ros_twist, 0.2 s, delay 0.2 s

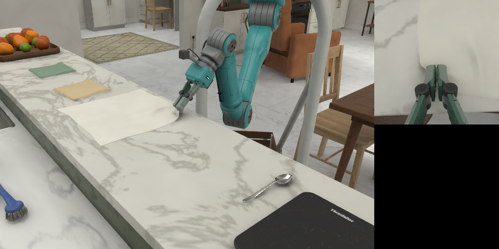R 895 -293 1084, 50 -51 -70, -71 -70 0, 2. Camera 1837 -177 1479, -89 -9 -44, -10 99 0

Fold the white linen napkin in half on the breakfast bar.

twist: {linear: {x: 0.004, y: -0.115, z: 0.151}, angular: {x: -0.03, y: -0.12, z: 0.00}}
gripper: {position: 0.000}
